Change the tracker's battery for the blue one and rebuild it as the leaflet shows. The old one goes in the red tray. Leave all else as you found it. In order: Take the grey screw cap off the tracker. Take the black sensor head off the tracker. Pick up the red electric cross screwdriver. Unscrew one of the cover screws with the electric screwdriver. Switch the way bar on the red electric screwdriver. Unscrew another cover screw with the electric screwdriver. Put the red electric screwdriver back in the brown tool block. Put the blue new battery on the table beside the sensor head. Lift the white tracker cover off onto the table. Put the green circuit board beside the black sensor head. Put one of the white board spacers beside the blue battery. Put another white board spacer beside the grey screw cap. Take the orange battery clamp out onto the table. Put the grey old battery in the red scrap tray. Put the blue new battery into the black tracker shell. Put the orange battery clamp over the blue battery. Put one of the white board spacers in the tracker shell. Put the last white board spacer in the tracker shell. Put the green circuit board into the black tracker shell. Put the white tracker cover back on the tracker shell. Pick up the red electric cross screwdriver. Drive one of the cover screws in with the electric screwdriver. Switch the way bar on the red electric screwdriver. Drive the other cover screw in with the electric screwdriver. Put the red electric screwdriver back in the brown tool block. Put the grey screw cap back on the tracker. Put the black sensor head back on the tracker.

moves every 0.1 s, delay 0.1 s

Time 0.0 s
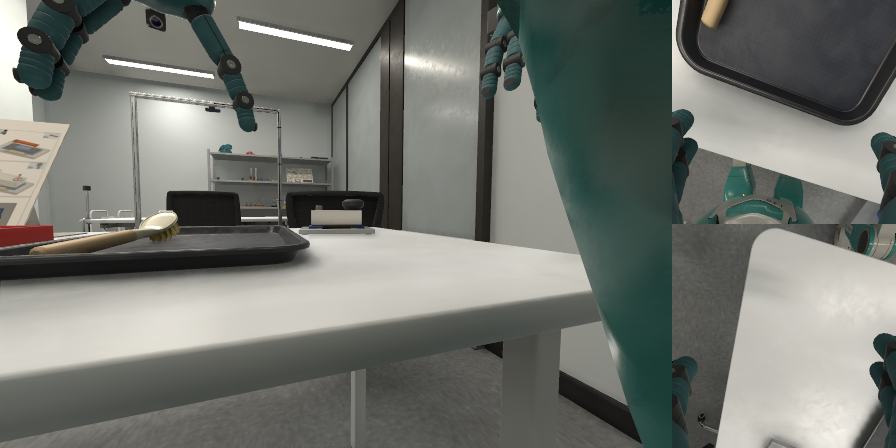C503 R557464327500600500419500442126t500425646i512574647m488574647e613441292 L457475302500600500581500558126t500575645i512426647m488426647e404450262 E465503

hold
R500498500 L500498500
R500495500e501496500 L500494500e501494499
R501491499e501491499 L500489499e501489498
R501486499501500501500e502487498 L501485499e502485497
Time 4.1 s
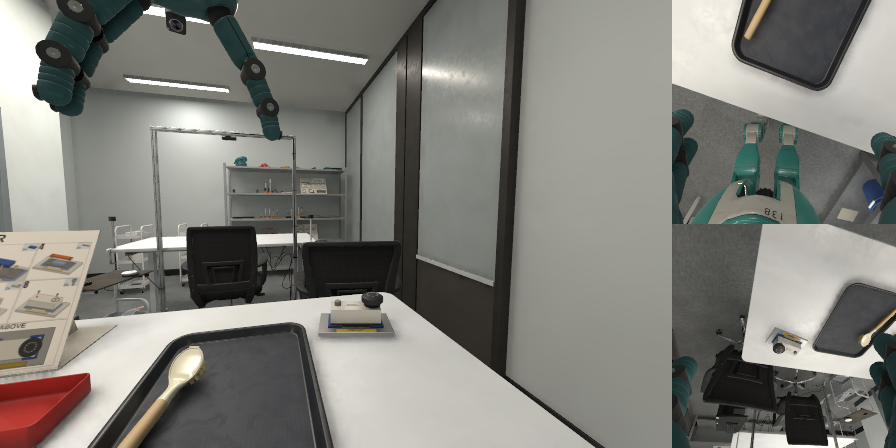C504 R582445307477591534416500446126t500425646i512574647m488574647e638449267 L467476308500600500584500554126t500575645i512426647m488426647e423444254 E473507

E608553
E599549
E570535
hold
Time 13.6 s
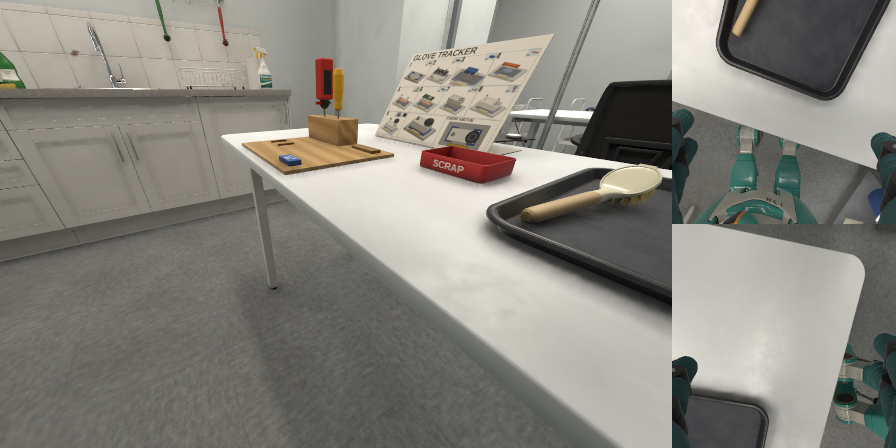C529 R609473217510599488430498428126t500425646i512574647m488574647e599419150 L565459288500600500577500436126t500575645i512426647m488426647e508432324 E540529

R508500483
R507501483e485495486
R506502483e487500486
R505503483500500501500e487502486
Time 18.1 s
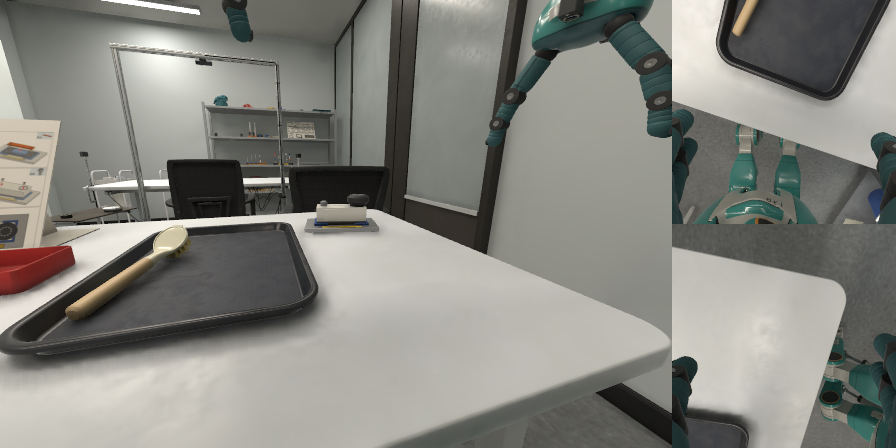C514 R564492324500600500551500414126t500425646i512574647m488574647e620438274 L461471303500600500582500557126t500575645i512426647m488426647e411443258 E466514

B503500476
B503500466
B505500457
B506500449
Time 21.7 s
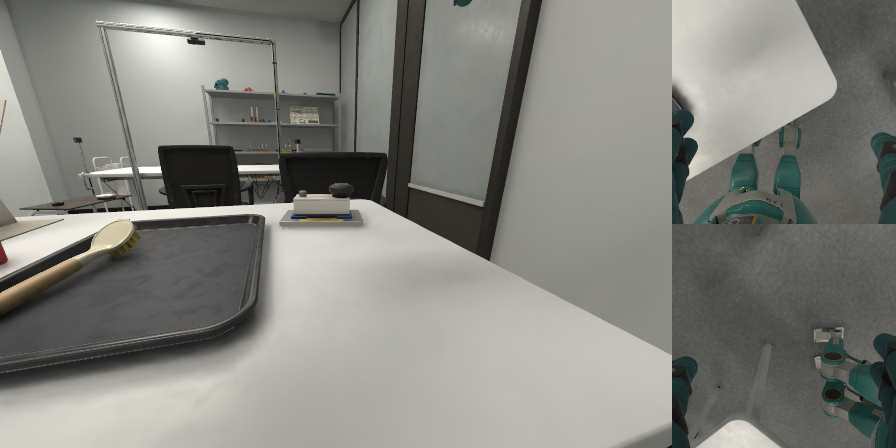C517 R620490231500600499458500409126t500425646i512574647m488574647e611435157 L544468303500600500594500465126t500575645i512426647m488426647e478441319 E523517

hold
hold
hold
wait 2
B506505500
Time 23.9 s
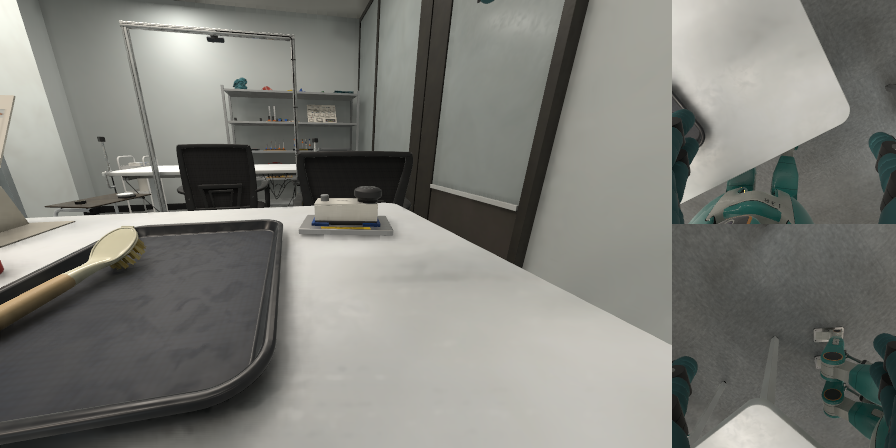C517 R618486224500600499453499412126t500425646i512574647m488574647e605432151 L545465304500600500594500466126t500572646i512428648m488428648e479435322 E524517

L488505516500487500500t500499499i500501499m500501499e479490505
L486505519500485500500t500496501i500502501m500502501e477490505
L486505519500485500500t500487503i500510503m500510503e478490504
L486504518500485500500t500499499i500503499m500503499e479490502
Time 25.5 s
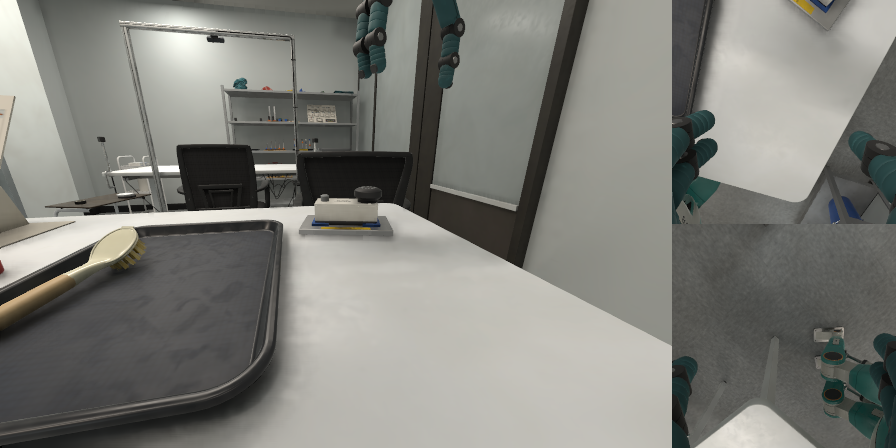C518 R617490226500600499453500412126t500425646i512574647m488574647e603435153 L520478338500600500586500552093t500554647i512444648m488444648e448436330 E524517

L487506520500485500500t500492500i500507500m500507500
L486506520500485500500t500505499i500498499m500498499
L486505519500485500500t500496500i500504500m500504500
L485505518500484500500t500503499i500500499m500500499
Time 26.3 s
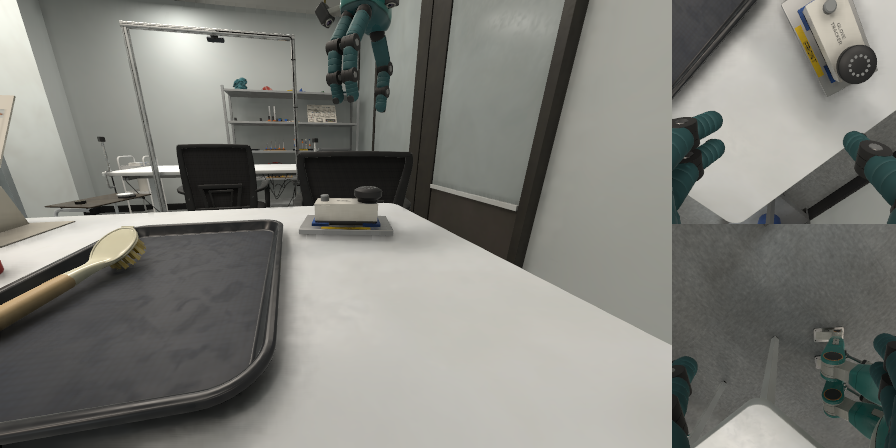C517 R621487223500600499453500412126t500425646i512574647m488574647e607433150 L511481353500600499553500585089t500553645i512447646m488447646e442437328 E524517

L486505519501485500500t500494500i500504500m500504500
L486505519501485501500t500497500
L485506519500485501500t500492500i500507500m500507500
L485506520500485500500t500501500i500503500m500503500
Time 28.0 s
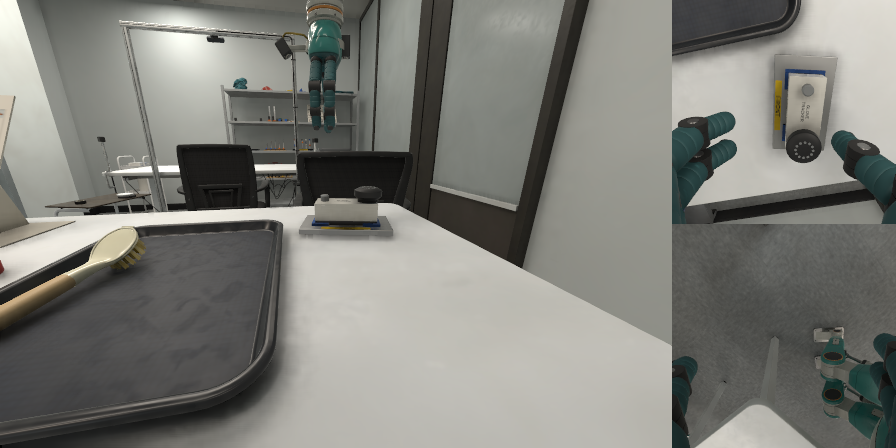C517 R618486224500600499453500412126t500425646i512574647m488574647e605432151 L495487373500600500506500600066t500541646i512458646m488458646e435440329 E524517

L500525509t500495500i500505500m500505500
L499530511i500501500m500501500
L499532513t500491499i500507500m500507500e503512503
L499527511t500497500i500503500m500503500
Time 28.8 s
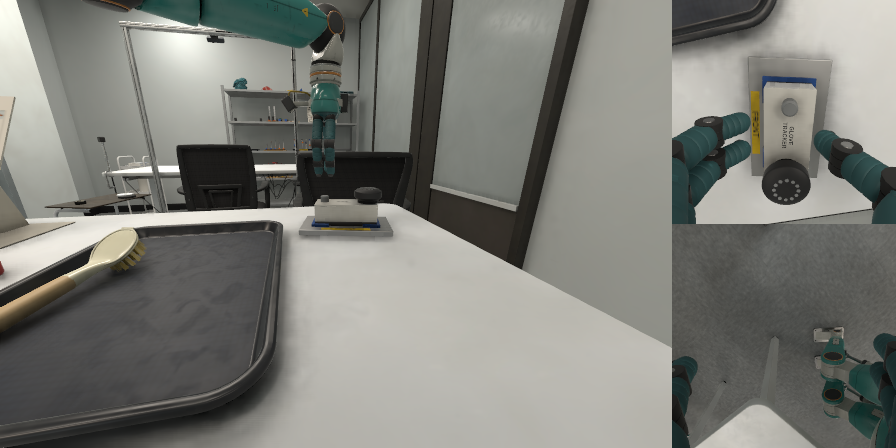C518 R617490226500600499453500412126t500425646i512574647m488574647e603435152 L494510382500600500507500600044t500530645i512469647m488469647e437452333 E524517

L500501500t500493499i500506499m500506499
Lt500499500i500502500m500502500
Lt500501500
Li500500501m500500501
L500501500
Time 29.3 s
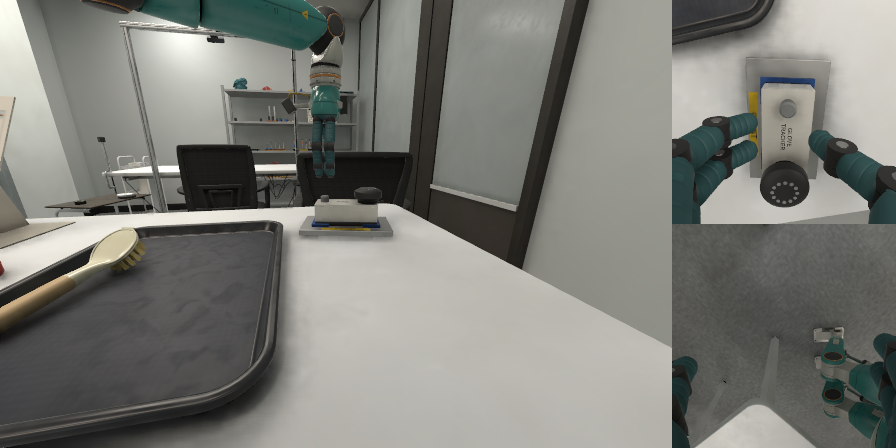C518 R617490226500600499453500412126t500425646i512574647m488574647e603435152 L494510382500600500507500600039t500528645i512472647m488472647e437453334 E524517

L500503501
L499506501t500499501i500501500m500501500
L499509501t500501500
L499512502500499500500t500497499i500504499m500504499
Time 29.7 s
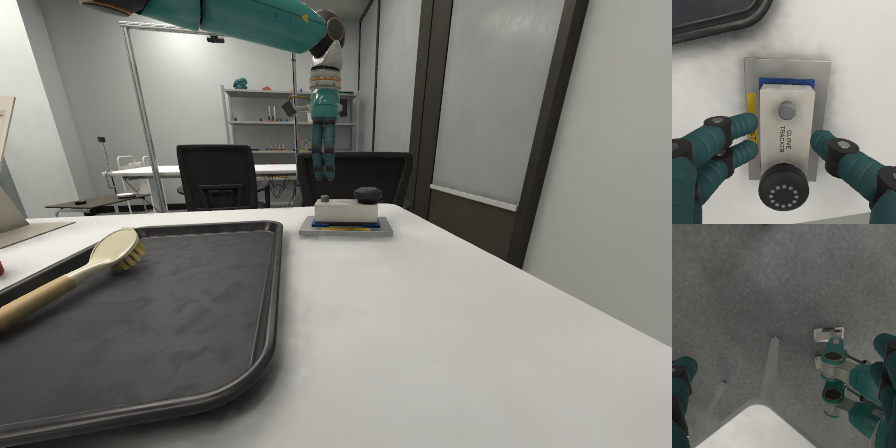C518 R617490226500600499453500412126t500425646i512574647m488574647e603435152 L494512382500600500507500600038t500528646i512473647m488473647e437454334 E524517

L500513502t500499500i500502500m500502500
L500513502i500501500m500501500
L499513501t500501501
L498513501t500499500
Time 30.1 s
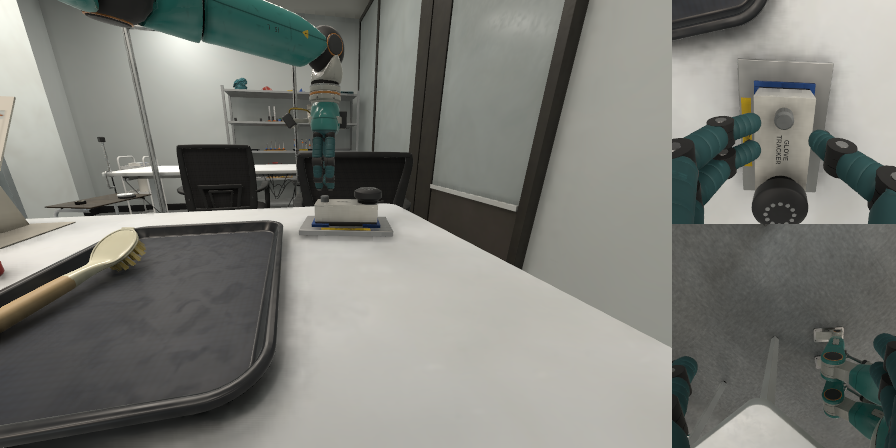C518 R617490226500600499453500412126t500425646i512574647m488574647e603435152 L493518383500600500506500600035t500527646i512475647m488475647e437456334 E524517

L498511502t500499500i500501500m500501500
L500509502500499500500t500498500
L500508501t500499500
L500505500t500496499i500503499m500503499
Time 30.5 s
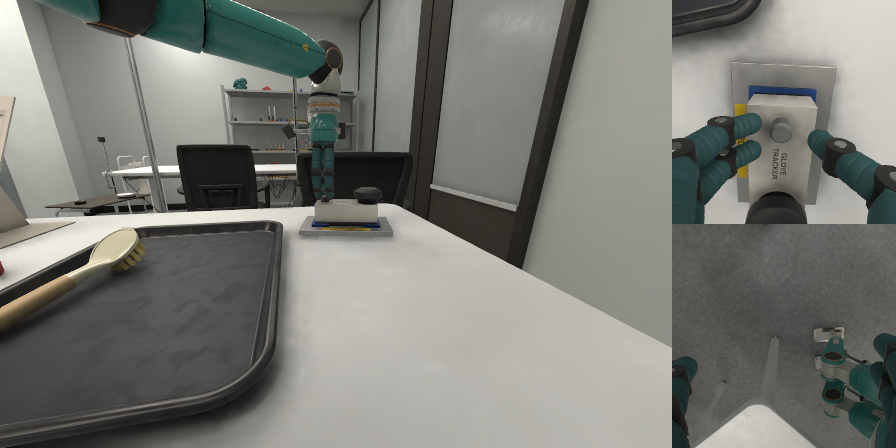C518 R617490226500600499453500412126t500425646i512574647m488574647e603435152 L493522384500600500505500600033t500526646i512476647m488476647e437458334 E524517

L500503500t500499500i500501500m500501500
hold
Li500499500m500499500
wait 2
L499501500
L499501500499501500500
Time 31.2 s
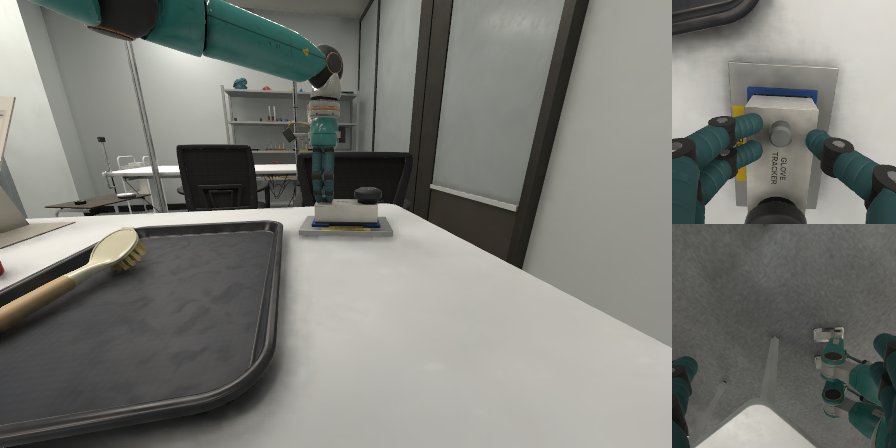C518 R617490226500600499453500412126t500425646i512574647m488574647e603435152 L493523384500600500505500600032t500525645i512476646m488476646e437459334 E524517

L499501500
hold
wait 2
Lt500495500i500505500m500505500
hold
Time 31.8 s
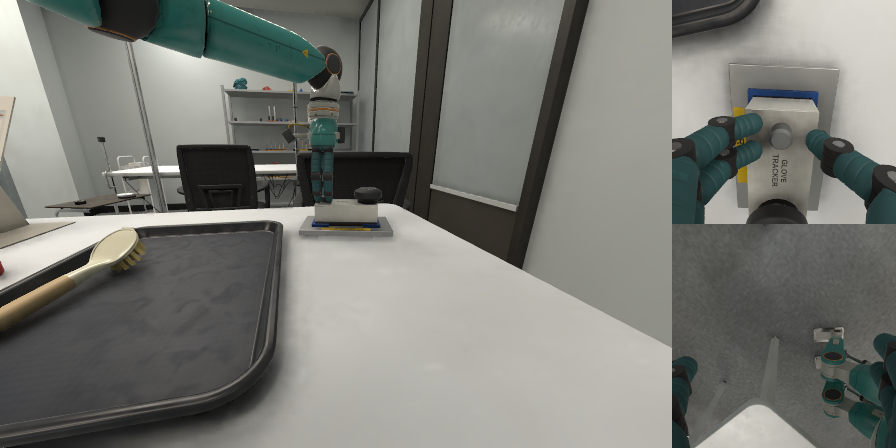C518 R617490226500600499453500412126t500425646i512574647m488574647e603435152 L493524384500600499506501600032t500525645i512476646m488476646e437459334 E524517

Lt500495500
Lt500495500i500505500m500505500
Lt500495500i500505500m500505500
Lt500495500
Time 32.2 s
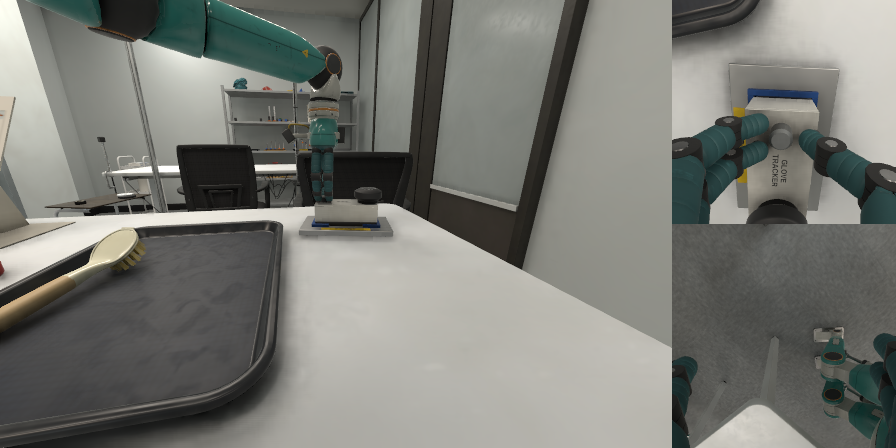C518 R617490226500600499453500412126t500425646i512574647m488574647e603435152 L493524384500600499506501600019t500518645i512482646m488482646e437459334 E524517

Lt500495500i500505500m500505500
Lt500495500i500505500m500505500
Lt500500499i500505500m500505500
Lt500499500i500501500m500501500
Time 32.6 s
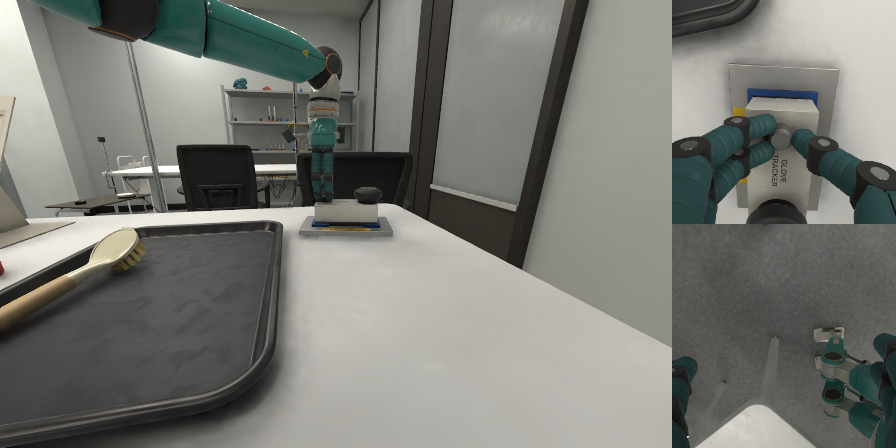C518 R617490226500600499453500412126t500425646i512574647m488574647e603435152 L493523384500600499506501600010t500514646i512487647m488487647e437459334 E524517

Lt500493497i500504498m500504498
Lt500486494i500507496m500508496
Lt500483492i500510495m500511495
Lt500485493
Lt500486494
Lm500511496
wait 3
L500499499
L500497499
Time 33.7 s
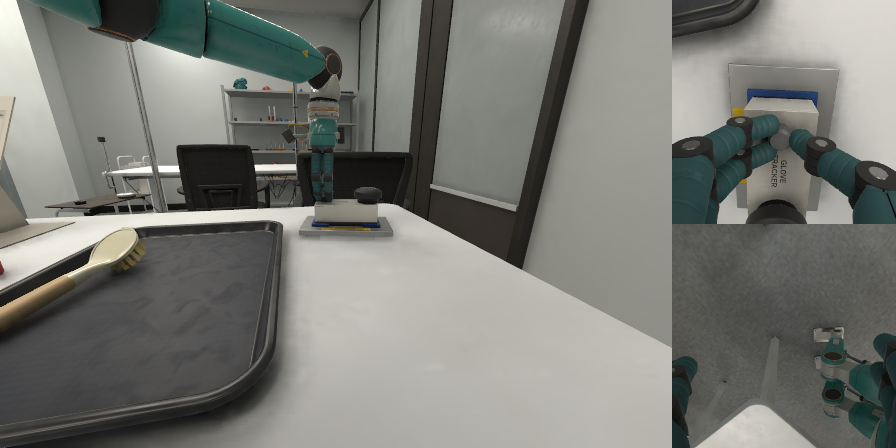C518 R617490226500600499453500412126t500425646i512574647m488574647e603435152 L493524384500600499506501600007t500512645i512489646m488487646e437459334 E524517

L500496500
L500496500
L500497500
hold
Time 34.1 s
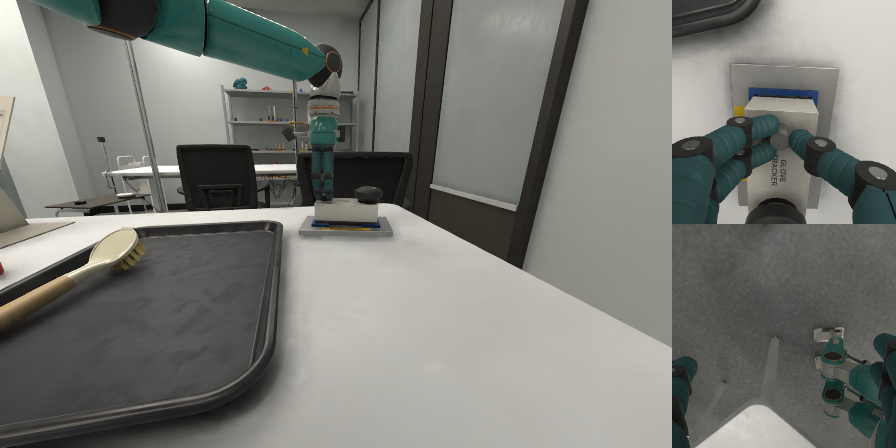C518 R617490226500600499453499412126t500425646i512574647m488574647e603435152 L493523384500600499506501600007t500512645i512489646m488487647e437458334 E524517

Lm500511495
L500500500
hold
hold
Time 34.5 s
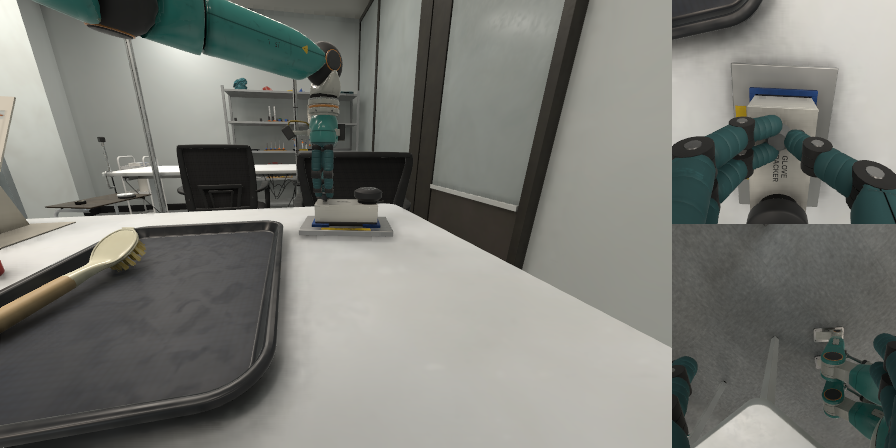C518 R617490226500600499453500412126t500425646i512574647m488574647e604435152 L493522384500600499506501600002t500509644i512490645m488489646e437458334 E524517

Lt500491496i500506498m500508497
Lt500493498i500505499m500506498
Lt500495498i500504499
Lt500495498i500503499m500505498
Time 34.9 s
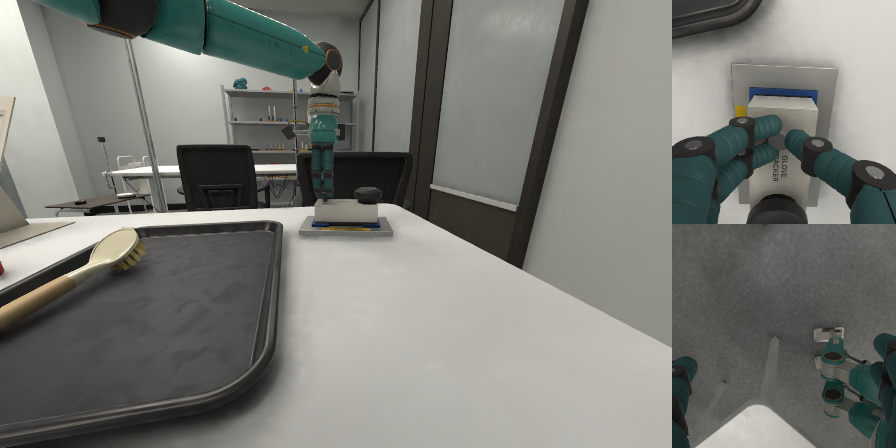C518 R617490226500600499453500412126t500425646i512574647m488574647e603435152 L493522384500600499506501600003t500510644i512490645m488488646e437458334 E524517

Lt500496498i500502499
Lm500504498
Lt500497499m500504499
L500497500
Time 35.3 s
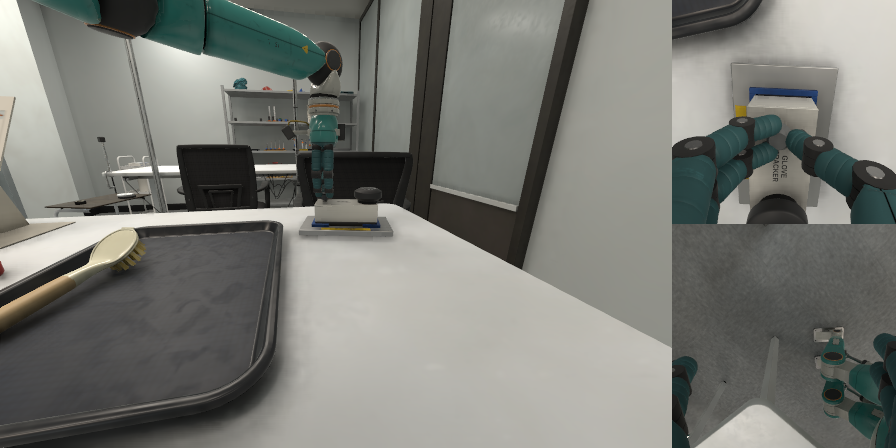C518 R617490226500600499453500412126t500425646i512574647m488574647e603435152 L493522384500600499506501600004t500510644i512490645m488488646e437458334 E524517

L500493499i500502500
L500489497
L500488494
L501490487t500496498
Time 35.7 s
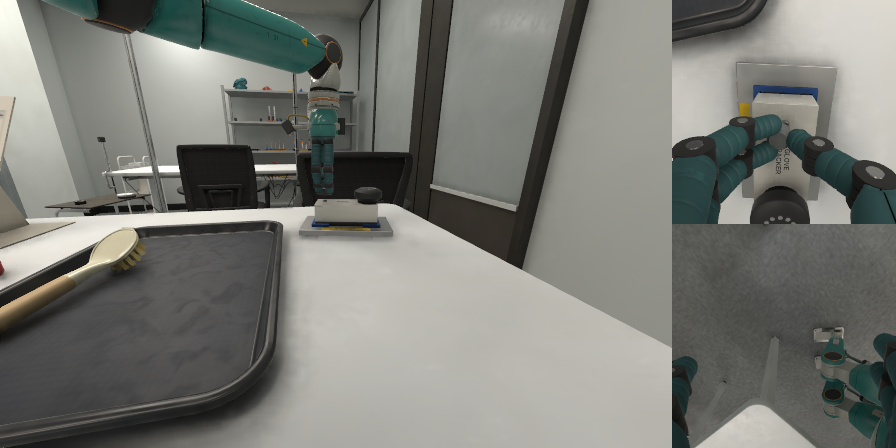C518 R617490226500600499453500412126t500425646i512574647m488574647e603435152 L493518382500600500506501600004t500510645i512490646m488488647e436456334 E524517

L502495481
L502499476
L502501474
L502502473e487495497
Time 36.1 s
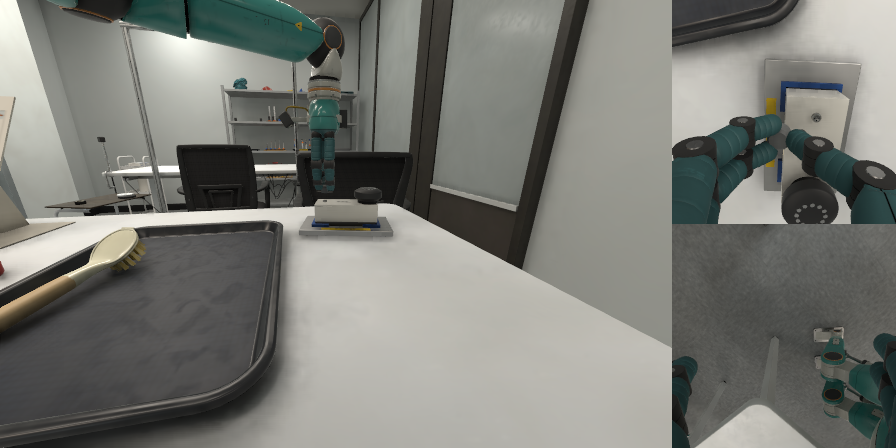C518 R617490226500600499453500412126t500425646i512574647m488574647e603435152 L494517373500600500506500600004t500510644i512490646m488488647e431455333 E524517

L502503474
L503504475
L503506476
L504509478
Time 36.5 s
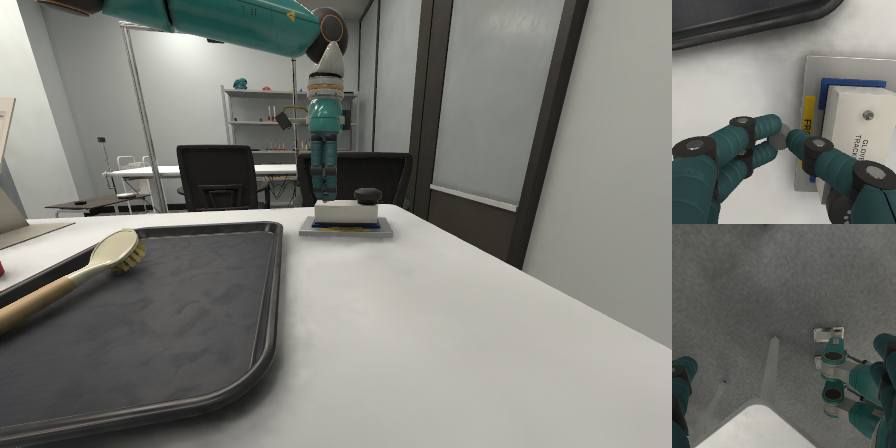C518 R617491226500600499453499412126t500425646i512574647m488574647e604435152 L495519361500600500506500600004t500510644i512490646m488488647e427454332 E524517

L504514481
L503519484
L503522487
L502523492
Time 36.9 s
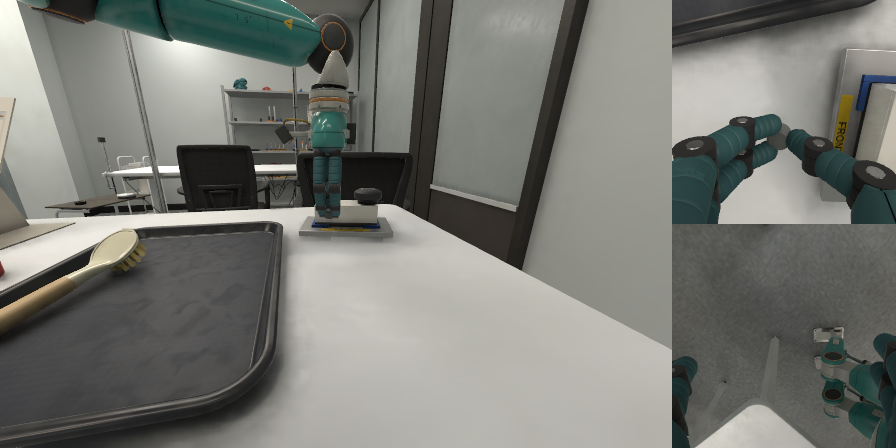C518 R617491226500600499453500412126t500425646i512574647m488574647e604435152 L496527354500600500506500600004t500510644i512490646m488488647e426457332 E524517

L501523495e501506501
L501521498
L502515499500500499500
L501510500
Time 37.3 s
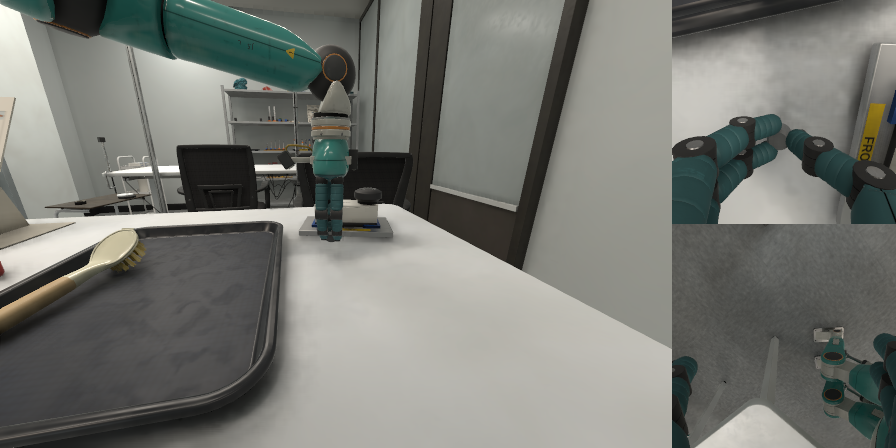C518 R617490226500600499453500412126t500425646i512574647m488574647e604435152 L497535353500600499506501600004t500510644i512490646m488488647e427459333 E524517

L500506500
hold
hold
hold
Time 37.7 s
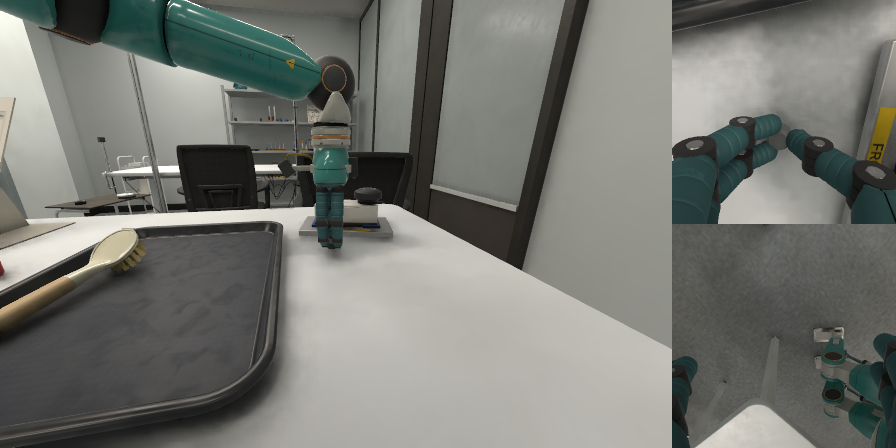C518 R617490226500600499453500412126t500425646i512574647m488574647e604435152 L497537353501600499506501600004t500510644i512490646m488488647e427460333 E524517

L500500500
hold
L500501500t500496499i500503498
hold
L500501500
L500501500
L500501500
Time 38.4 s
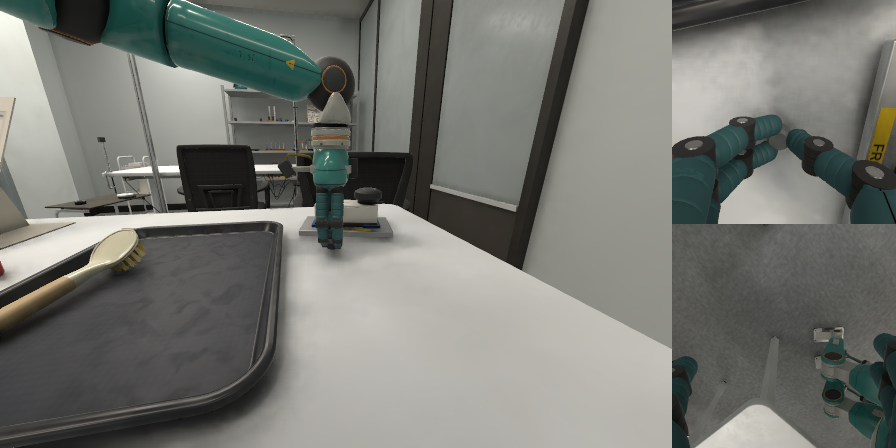C518 R617490226500600499453500412126t500425646i512574647m488574647e604435152 L497537353501600499506501600004t500510645i512490645m488488647e427461333 E524517

L500501500
L500501500
hold
L500501500
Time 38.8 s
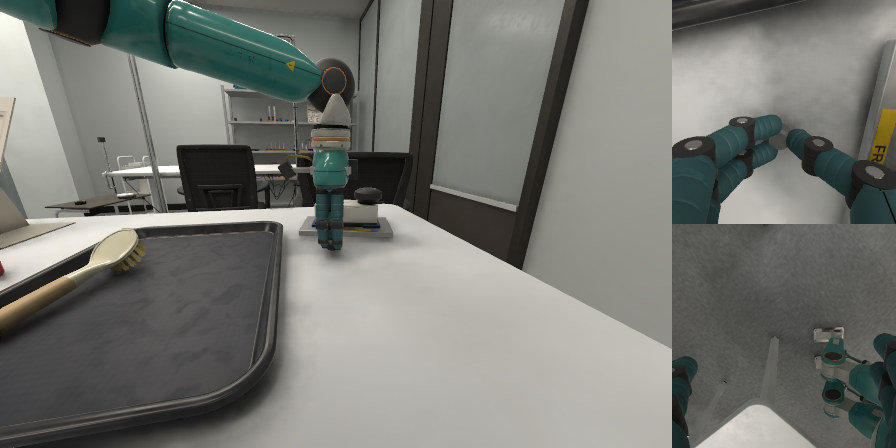C518 R617490226500600499453500412126t500425646i512574647m488574647e604435152 L497538353500600499506501600004t500510645i512490645m488488647e427461333 E524517

hold
L500501500
L500502500
hold
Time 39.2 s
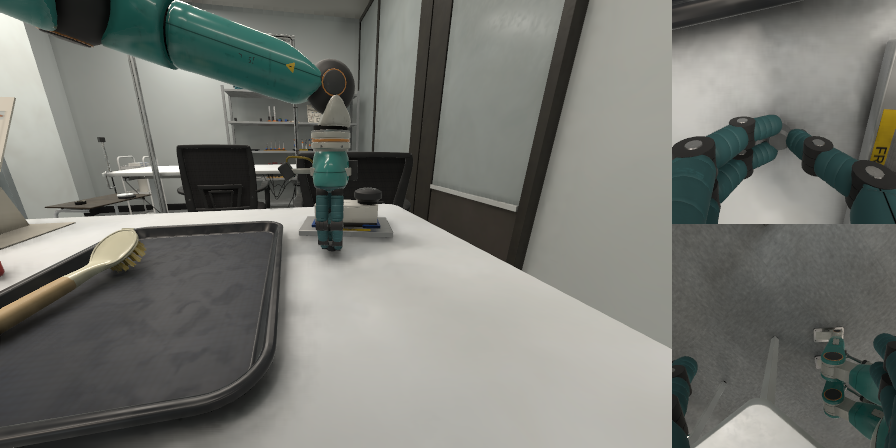C518 R617490226500600499453500412126t500425646i512574647m488574647e604435152 L497538353501600499506501600004t500510645i512490645m488488647e427461333 E524517

L500501500
L500501500
hold
L500501500
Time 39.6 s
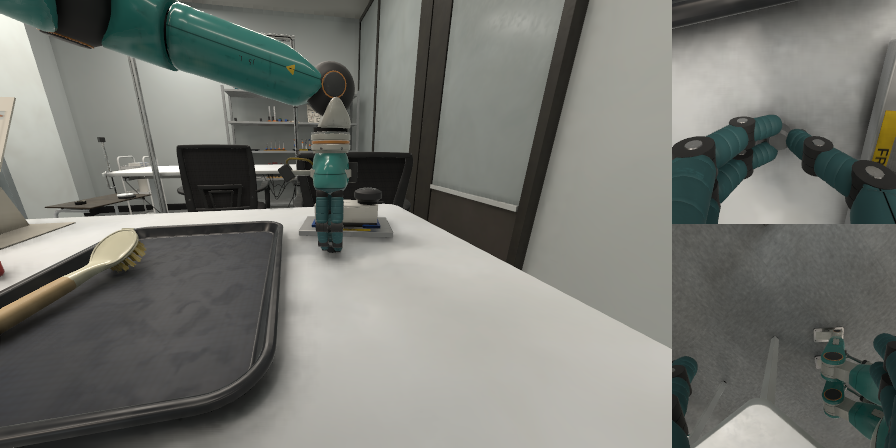C518 R617490226500600499453500412126t500425646i512574647m488574647e604435152 L497539353501600499506501600004t500510645i512490645m488488647e427461333 E524517

L500502500
Li500502500
hold
L500500500
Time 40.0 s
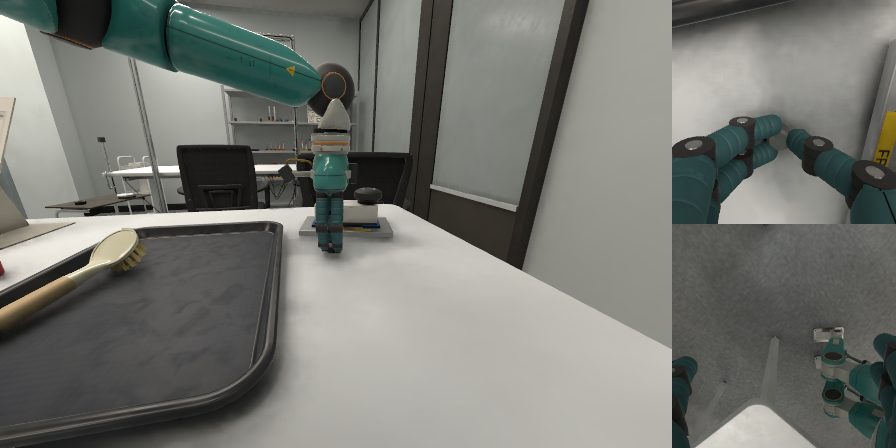C518 R617490226500600499453500412126t500425646i512574647m488574647e604435152 L497539353501600499506501600004t500510645i512490646m488488647e427461333 E524517

hold
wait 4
Lt500497499i500501500m500503499
Lt500499500i500501500m500501500
Lt500501500i500499500m500499500
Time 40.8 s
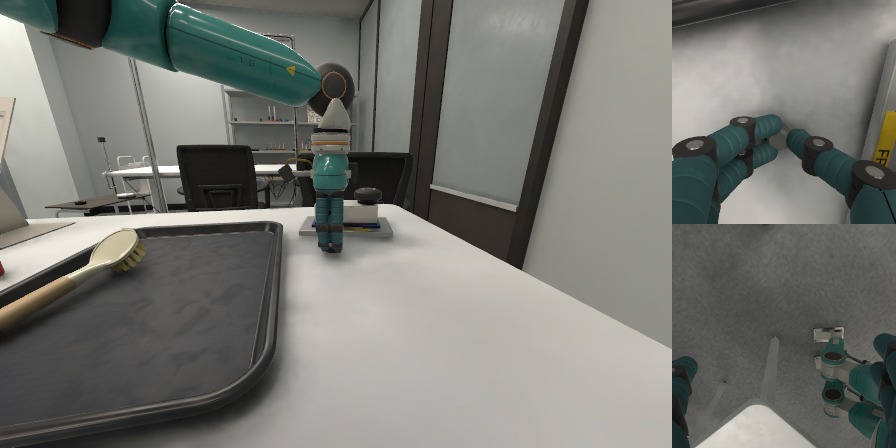C518 R617490226500600499453500412126t500425646i512574647m488574647e604435152 L497539353501600499506501600004t500510645i512490646m488488647e427461333 E524517

Lt500503500i500497500m500497500
Lt500504500i500496500m500496500
Lt500507500i500492500m500493500
Lt500510500i500488500m500489500
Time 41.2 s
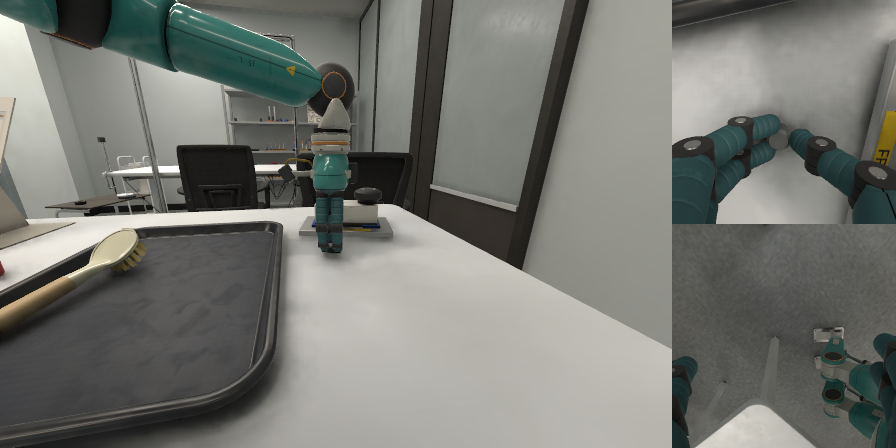C518 R617490226500600499453500412126t500425646i512574647m488574647e604435152 L497539353501600499506501600011t500514645i512488646m488485647e427461333 E524517

Li500491501m500493500
hold
hold
Lt500501500
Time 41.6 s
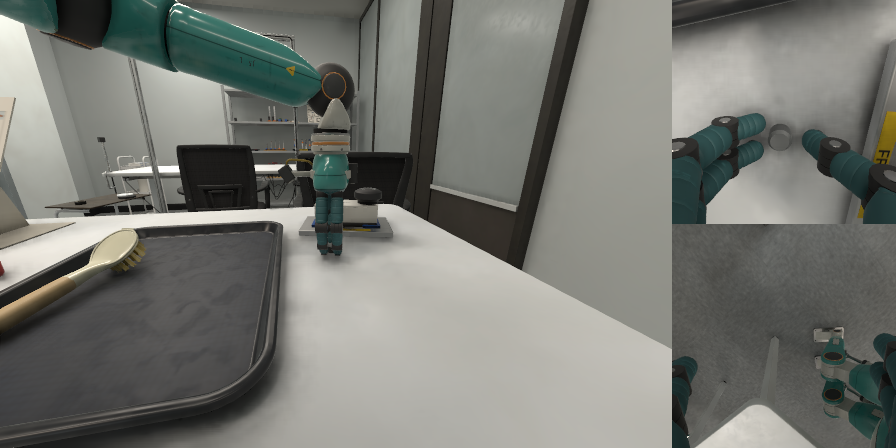C518 R617490226500600499453500412126t500425646i512574647m488574647e604435152 L497539353501600499506501600029t500523645i512478647m488477647e427461333 E524517

Lm500501500
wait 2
L500496499
L500491499
L500484500
L500478500501500501500t500501500i500499500m500499500
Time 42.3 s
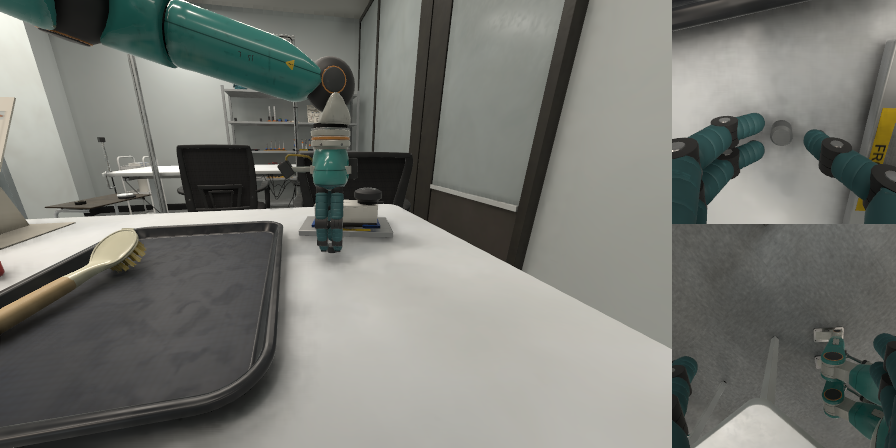C518 R617490226500600499453500412126t500425646i512574647m488574647e603435152 L497535353501600499506501600029t500524645i512478647m488478647e427460333 E524517

L500473501
L501472502t500504500i500496500m500496500
L504473506t500504500i500496500m500496500
L507474511m500496500
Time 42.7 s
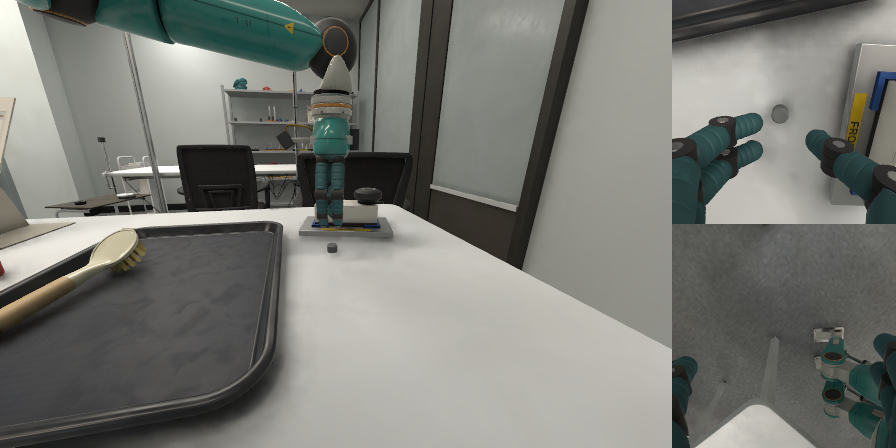C518 R617490226500600499453500412126t500425646i512574647m488574647e603435152 L498524354500600500506500600035t500527645i512475647m488475647e427455332 E524517

L510476515t500505500i500495500m500494500
L512478518m500496500
L513481519t500507500i500493500m500493500
L514485520t500503500i500496500m500497500
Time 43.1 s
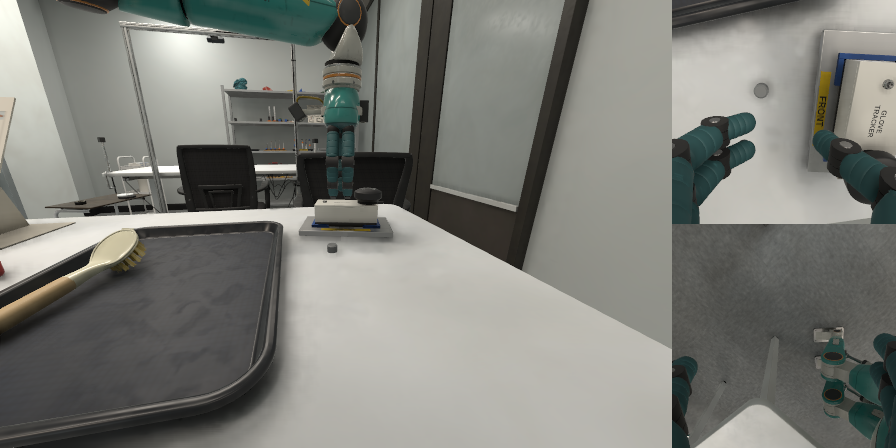C518 R617490226500600499453500412126t500425646i512574647m488574647e604435152 L502514361500600500506500600045t500532645i512470647m488469647e433452333 E524517

L515490522t500507500i500493500m500493500
L517494524t500503500i500496500m500496500
L517497525t500508500i500492500m500492500
L516498525t500503500i500497500m500497500
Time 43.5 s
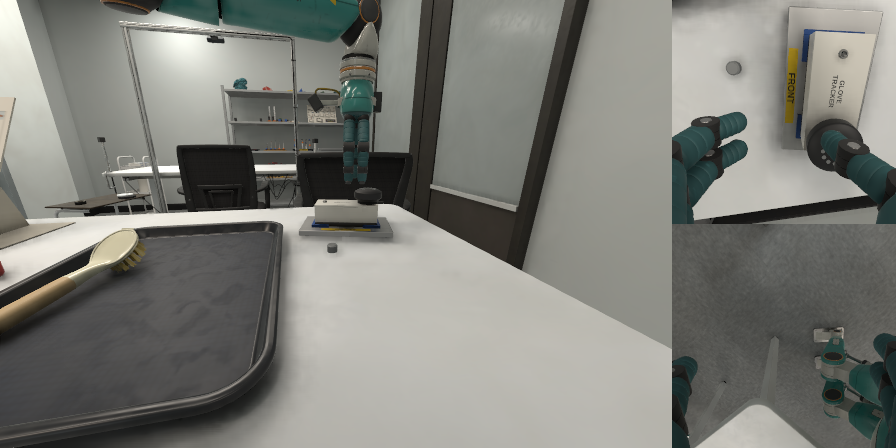C518 R617490226500600499453500412126t500425646i512574647m488574647e604435152 L509511372500600500506500600057t500538645i512463647m488463647e445453334 E524517

L515500524t500508500i500492500m500492500
L514502522
L510505516
L506507510
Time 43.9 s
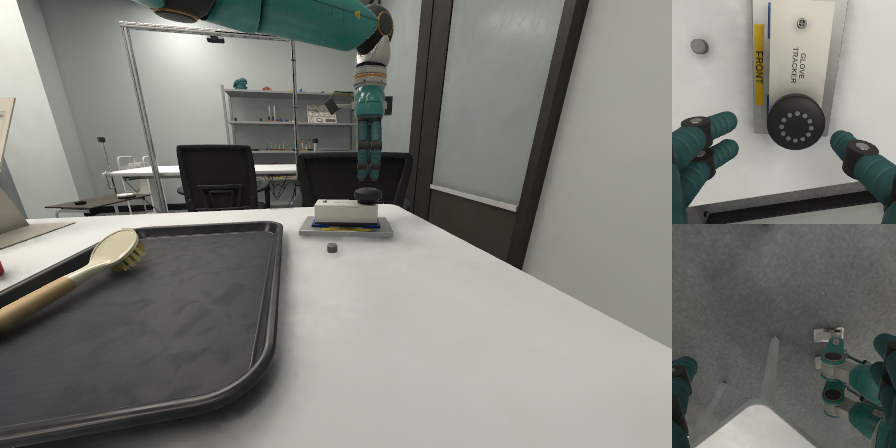C518 R617490226500600499453499412126t500425646i512574647m488574647e604435152 L515511380500600500506500600072t500545646i512456647m488456647e457455333 E524517

L503507505
L502505502
hold
hold
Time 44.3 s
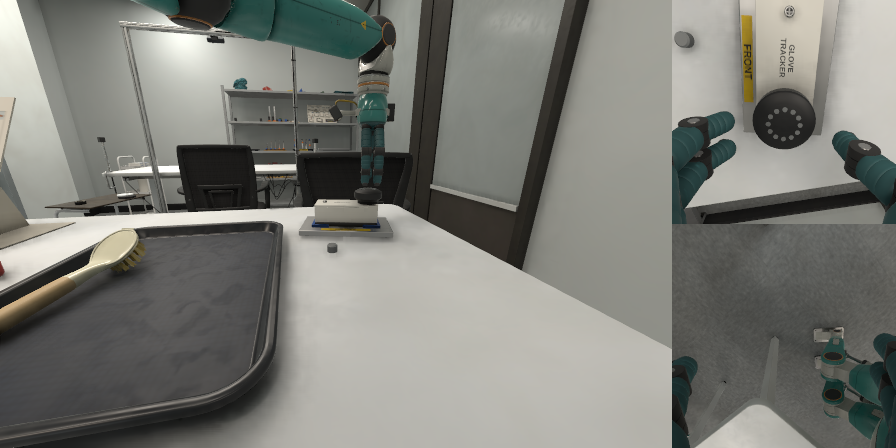C518 R617490226500600499453500412126t500425646i512574647m488574647e604435152 L516513382500600500506500600073t500545645i512456647m488456647e459457333 E524517

hold
L499502500
L500505500
L500508500
L500510501
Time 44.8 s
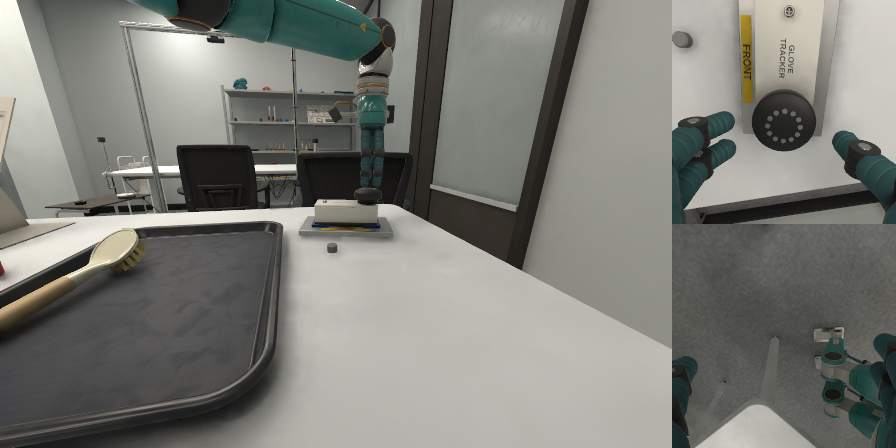C518 R617490226500600499453500412126t500425646i512574647m488574647e603435152 L516515382500600500506500600073t500545645i512456647m488456647e459458333 E524517

L499511501
L499513501
L499512501
L499509500
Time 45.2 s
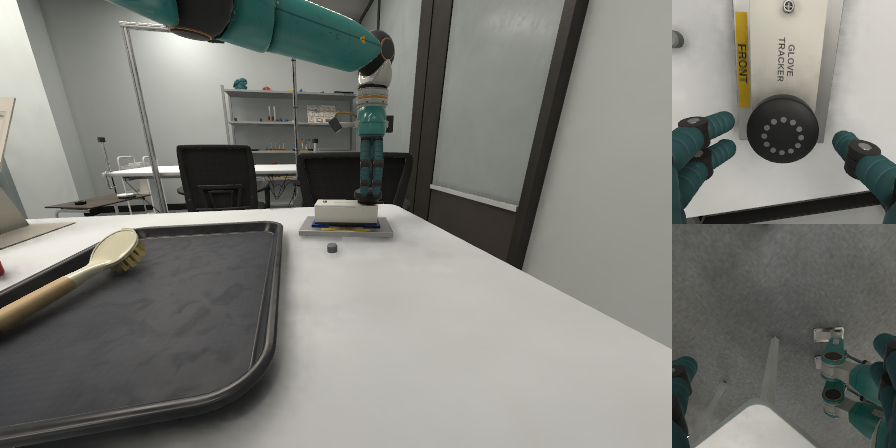C518 R617490226500600499453500412126t500425646i512574647m488574647e603435152 L516520382500600500506500600073t500545645i512456647m488456647e459460334 E524517

L500506500
L500504500
hold
hold
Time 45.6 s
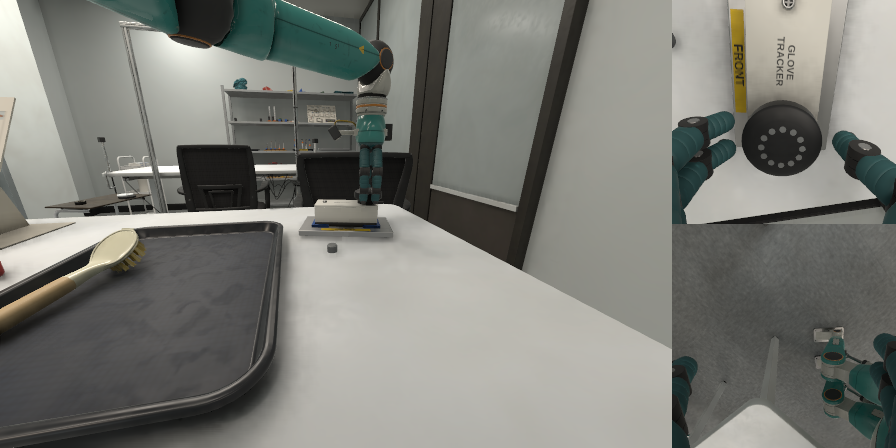C518 R617490226500600499453500412126t500425646i512574647m488574647e603435152 L516522382500600500506500600073t500545645i512456647m488456647e459461334 E524517

hold
Lt500495500i500504500m500505500
hold
Lt500495500i500504500
Lt500495500i500505500m500505500
Lt500495500i500505500m500505500
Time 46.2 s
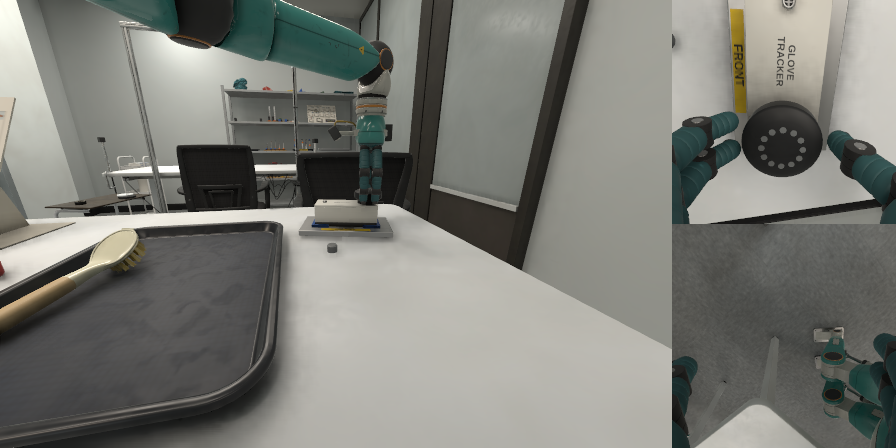C518 R617490226500600499453500412126t500425646i512574647m488574647e604435152 L516522382500600500506500600064t500540646i512459647m488460647e459461334 E524517

Lt500495500i500505500m500505500
Lt500495500i500505500m500505500
Lt500495500i500505500m500505500
Lt500499500i500506500m500501500
